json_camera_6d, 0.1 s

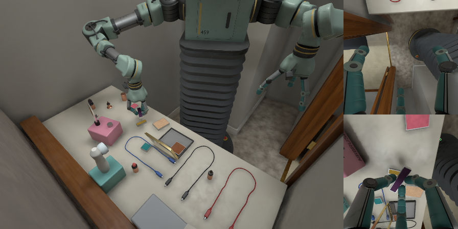R -155 -14 867, 3 73 68, 96 -22 19, 19, tips 0 -20 147, 13 10 145, -13 10 145. L 408 -76 635, 3 73 69, -97 -13 18, 142, tips 0 82 147, 71 -41 147, -71 -41 147. Base. Camera 652, -3 -73 -68
{"right": {"position": [-0.155, -0.014, 0.867], "rotation": [-0.291, -0.649, 0.703, 0.956, -0.220, 0.193], "gripper": 0.019, "thumb": [0.000, -0.020, 0.147], "index": [0.013, 0.010, 0.145], "middle": [-0.013, 0.010, 0.145]}, "left": {"position": [0.408, -0.076, 0.635], "rotation": [-0.222, 0.674, -0.705, -0.974, -0.128, 0.185], "gripper": 0.142, "thumb": [0.000, 0.082, 0.147], "index": [0.071, -0.041, 0.147], "middle": [-0.071, -0.041, 0.147]}, "base": [0.000, 0.000, 0.000]}

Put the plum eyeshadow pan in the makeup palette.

{"right": {"position": [-0.123, 0.003, 0.850], "rotation": [-0.086, -0.682, 0.726, 0.996, -0.081, 0.042], "gripper": 0.018, "thumb": [0.000, -0.019, 0.146], "index": [0.013, 0.010, 0.145], "middle": [-0.013, 0.010, 0.145]}, "left": {"position": [0.408, -0.076, 0.635], "rotation": [-0.222, 0.674, -0.705, -0.974, -0.129, 0.184], "gripper": 0.142, "thumb": [0.000, 0.082, 0.147], "index": [0.071, -0.041, 0.147], "middle": [-0.071, -0.041, 0.147]}, "base": [0.000, 0.000, 0.000]}
